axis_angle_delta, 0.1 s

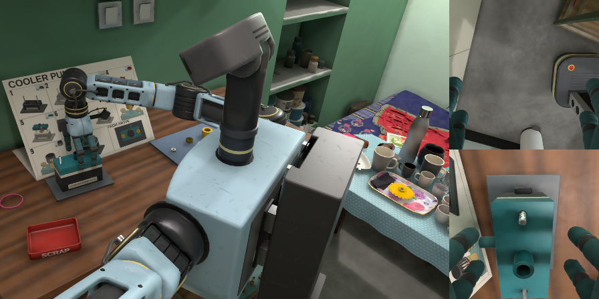R 581 -165 104, 0 -1 -100, -89 46 -1, 83, tips 19 -50 131, 19 49 131, -19 49 131, -19 -49 131. L 337 472 221, 0 0 -100, 0 -100 0, 112, tips 19 66 131, 19 -66 131, -19 -66 131, -19 66 131. Base. Camera -160 576 811, 32 -78 -55, -89 -44 11

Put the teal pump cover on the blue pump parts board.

right position: 0.0 0.0 -1.7; rotation: 0.71 -0.70 0.01 0.1; gripper: 7.5; thumb: 0.0 0.5 0.0; index: 0.0 -0.4 0.0; middle: 0.0 -0.4 0.0; ring: 0.0 0.4 0.0
left position: 0.0 0.0 0.0
base: 0.0 0.0 0.0
